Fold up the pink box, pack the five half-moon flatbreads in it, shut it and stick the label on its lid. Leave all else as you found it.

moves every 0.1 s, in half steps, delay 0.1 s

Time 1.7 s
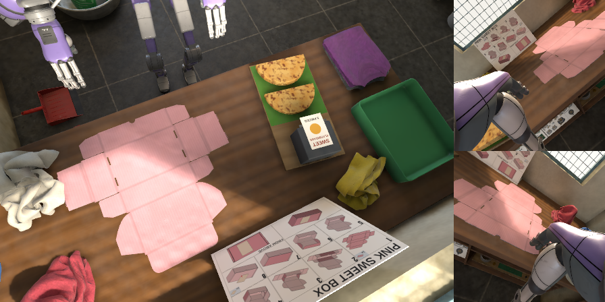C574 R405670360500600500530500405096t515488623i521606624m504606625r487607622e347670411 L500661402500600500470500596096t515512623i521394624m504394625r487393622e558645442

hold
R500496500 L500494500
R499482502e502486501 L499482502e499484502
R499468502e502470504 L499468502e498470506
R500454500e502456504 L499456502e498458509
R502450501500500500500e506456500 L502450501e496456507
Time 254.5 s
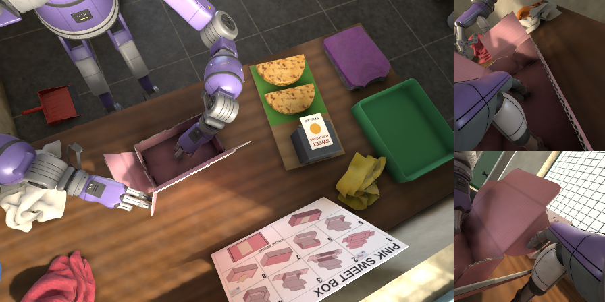C574 R454684266546587482581451469096t515488623i523595627m505607624r490540566e341652304 L488706312500600499579501561088t515504625i523403626m505401624r490459563e509669397

R483500520500488497500i500500499m501487501e473476501 L501538508t500499500i501500499r500500501
R467496529500478494500i501499499m500494500 Lt500498500
R462490528500478494500i501497499m500494500
R475494520502480494500i500491500m500492500
R489500509508482494500i500488500m500488500 Lt500498501m501501502
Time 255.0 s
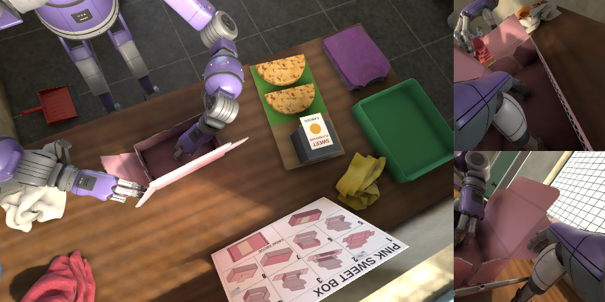C574 R447682273552585490583447482085t515492624i524590625m506593625r490540566e332644304 L488706312500600499579501561088t515505624i523402625m505402624r490459564e509669397

R498500506511482493500i500487500m500488500
R498500511513480490500i500495500m500489500
R495500515515476489500i500495500m500495500
R495500515515474489500t500501500i500499500m500499500
R495500515516474487500t501514503i500494500m500497499r500500499
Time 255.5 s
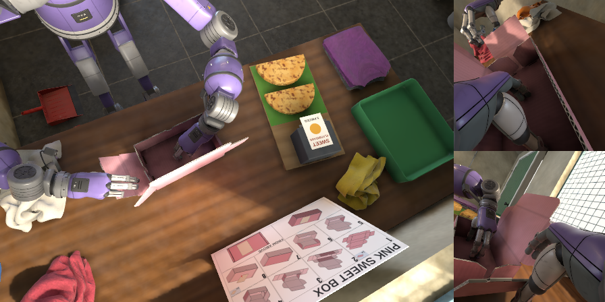C574 R445682277559580511580441492072t515492624i524579625m506580625r490540566e334655307 L488706312500600499579501561088t515505625i523403625m505402624r490459564e509669397

R495500515516474487500t501530503i499487498m500489497r500500497
R495500515515474489500t502544500i498481496m500482495 Lt500499500r500500501
R499502510511482493500t502536497m500486496r500500497
Rt502526493i499489497m499489497r500500497
Rt499494497i502508503m500505504r500500502
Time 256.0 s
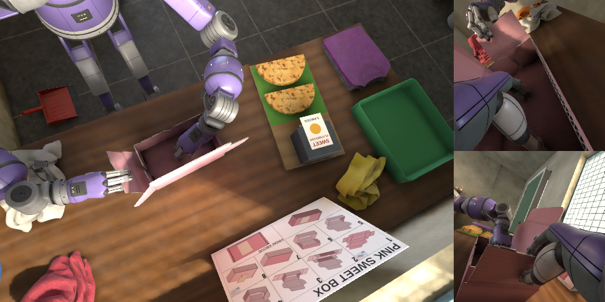C574 R444681282562572530576435500009t516536624i522559621m506562620r490540562e338660308 L488706312500600499579501561088t515505624i524403625m505402624r490459565e509669397

R504502498500500500500t499480499i502516504m500513505r500500504
Rt499474500i502518503m501517504
Rt500486501m500510502
Rt500496501m500504500r500500501
R507494504500498500500t500500501i500504500m500503500
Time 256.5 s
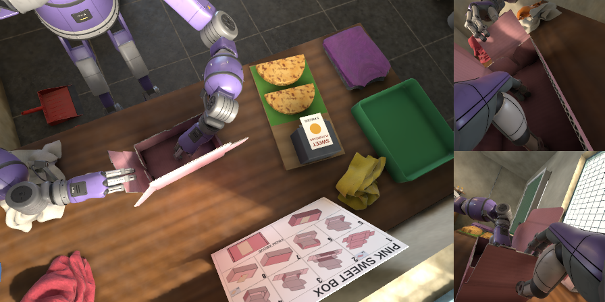C574 R444681282562572530576435500049t515514624i524577625m506578626r490540566e338660308 L488706312500600499579501561088t515505624i523403625m505402624r490459565e509669397

R521474515501496496500
R536460526500494494500t500499500e513490490
R550464527498496499500e520484486
R556474527497500503500e527484484
R559486530496500507500e530484484
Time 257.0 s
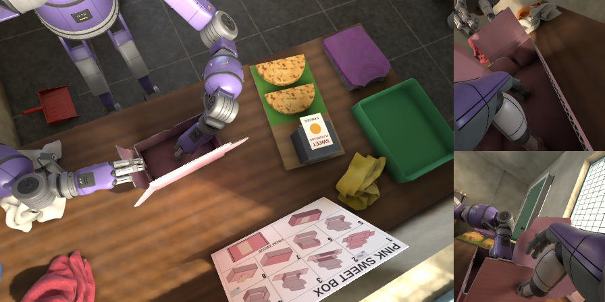C574 R454673288562572531575434503053t515512624i524580625m506580625r490540566e343658305 L488706312500600499579501561088t515505624i524403625m505402624r490459565e509669397

R538492520495500509500t501503500m500499500
R485496490t501509499i499496500m500496499r500500499
R445488466496500505500r500500497
R445460469491494508500t500508499m500496499
R453446475487486510500t500498501i500501501m500501501r500500501
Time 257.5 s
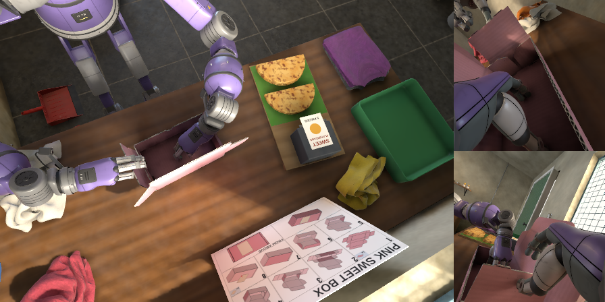C574 R449668286557577528579439508042t515520624i523576625m506576624r490540564e340652304 L488706312500600499579501561088t515506624i524403625m505402624r490459565e509669397

R447464473484482507500t500495501i501502500e485462493
R436496467486482504500t500495501
R429516463489482501500t500498500
R428532462490482499500
R438548465493486496500
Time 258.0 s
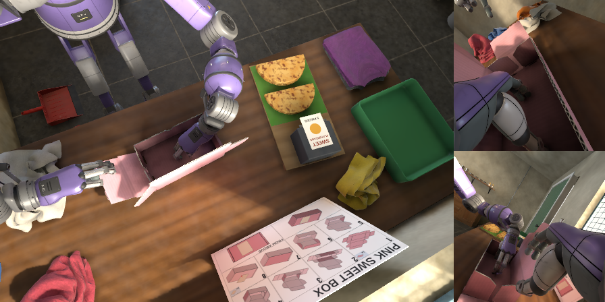C574 R431666278551582526577443529047t515515625i524578625m506578626r490540566e336648304 L488706312500600499579501561088t515505624i524403625m505402624r490459565e509669397

R448562474495492493500
R462576486498498490500e484526515
R472574492499500489500
R489542498
hold
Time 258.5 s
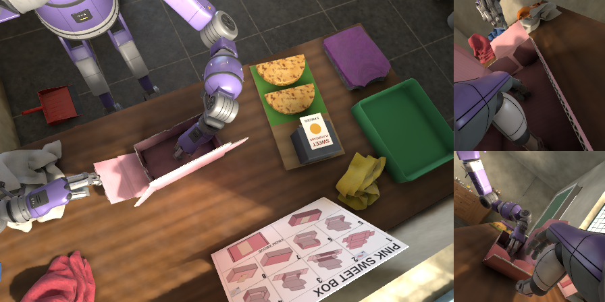C574 R421682275557578526571438532047t515515624i524578625m506578626r490540566e333654308 L488706312500600499579501561088t515506624i524403625m505402624r490459565e509669397

R504502498
hold
R500506494501504498500
R491516489502512494500
R483528486503518490500
R482534484506522487500e477534530
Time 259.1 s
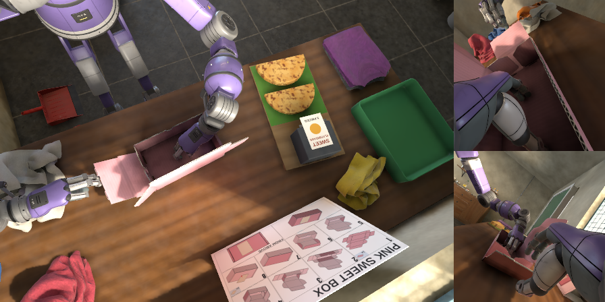C574 R420684274560577523571436528048t515515624i524578625m506578626r490540566e330656310 L488706312500600499579501561088t515506624i524403625m505402624r490459565e509669397

R486540485505522488500e484546534
R500546494503518490500e494546532
R515542505502514491500e503544527
R535520514501504496500e514532515
R548494520500494500500
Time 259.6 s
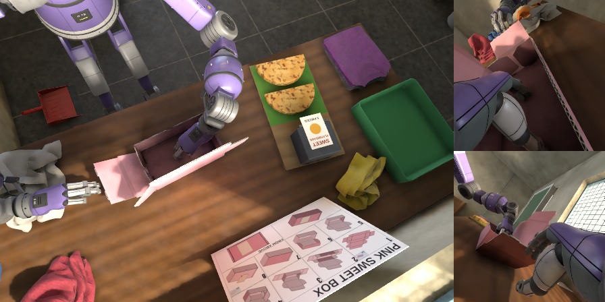C574 R420693272570569515568428514048t515515624i524578625m506578626r490540566e330668317 L488706312500600499579501561088t515506624i524403625m505402624r490459565e509669397

R549476523499488502500
R546470523500486500500
R544468522500486500500
R544468522500484500500
R547468525500484500500
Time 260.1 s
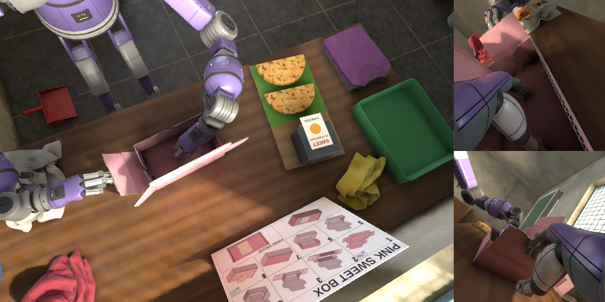C574 R432686279568569522566428522047t515515624i524578625m506578626r490540566e337667313 L488706312500600499579501561088t515506624i524403625m505402624r490459565e509669397

R549470523502484501500
R550474525502482501500e542490478
R552480526500482500500e544490480
R550486527499486502500m500500499
R547490525498492506500
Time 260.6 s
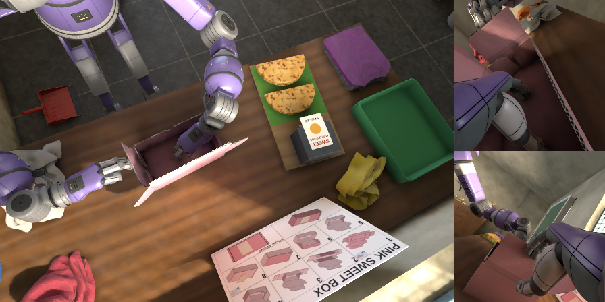C574 R444679287563570533562428533047t515515624i524578625m506578626r490540566e348665308 L488706312500600499579501561088t515506624i524403625m505402624r490459565e509669397

R540498518494496513500
R532506515489498519500m500501501
R528512511486500522500i500502501m500501501
R526518509488502524500t500498500i499503501m500502501
R525524511489502522500i499503501
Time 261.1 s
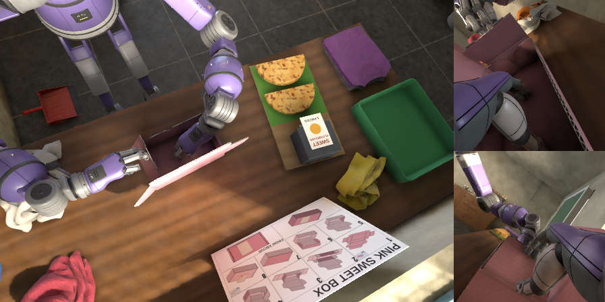C574 R453680292551581529571442540048t515515624i524579625m506579626r490540566e353661305 L488706312500600499579501561088t515506624i524403625m505402624r490459565e509669397

R522526508487500521500t500496500i499505500m500504500
R517530504487500521500
R511526502490500518500
R507516501e505488494
Ri501499500
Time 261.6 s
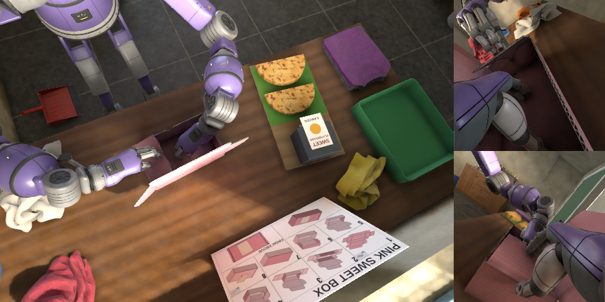C574 R456686294536591520579459545057t515512624i523584626m506583625r490540566e356658303 L488706312500600499579501561088t515506624i524403625m505402624r490459565e509669397

Ri501498500m500499500
hold
R503510500499500504500i500499500
R506524502494500513500
R509534505489500519500t500501500
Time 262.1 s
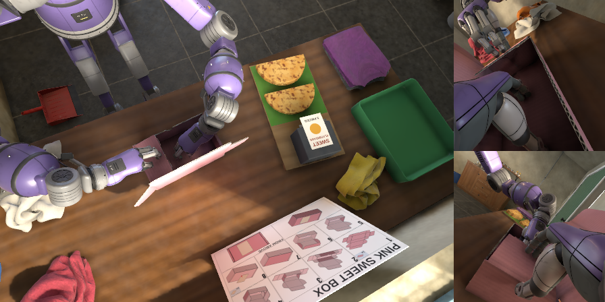C574 R456688294534592519581461545057t515511624i524582626m506583625r490540566e357657302 L488706312500600499579501561088t515506624i524403625m505402624r490459565e509669397

R509536502488500524500t500507500i500497500m500497500r500500499
R506534500487500528500t501515498i499493499m500493498r500500497
R503530497485500527500t502527495i499487498m500487497
R500526497487500521500t502524494i499487498m500487497r500500497
R501516498494500510500t500514498i500492499m500491499r500500497
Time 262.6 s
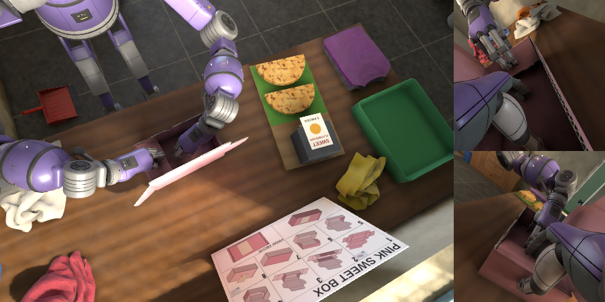C574 R456696294512599506586486548037t516523623i523575625m506576624r490540564e362653300 L488706312500600499579501561088t515506624i524403625m505402624r490459565e509669397

R507510501499500504500t500501500i500500501m500500501
Rt499496502i500503501m500504502r500500497
Rt499496501i500504501m500505502r500501497
R503504500t500497501i500503500r500501498
Rt500498500m500502500r500501501
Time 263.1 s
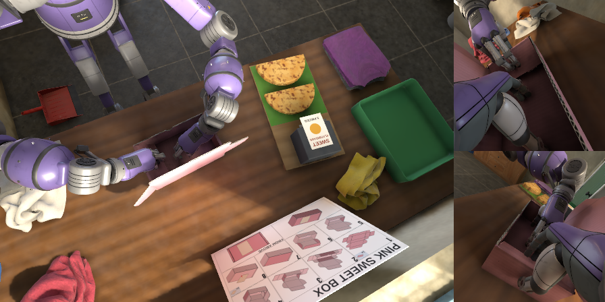C574 R456697294509600505587490548040t515521624i523575625m506576625r490541559e363653300 L488706312500600499579501561088t515506624i524403625m505402624r490459565e509669397

Rm500501500r500500502
Rt500498500i500501500r500500503
Rt500497500r500499506
R504506498497500503500t500502500i500499500
R508512497494500513500t501508499i500496500m500497500r500500502
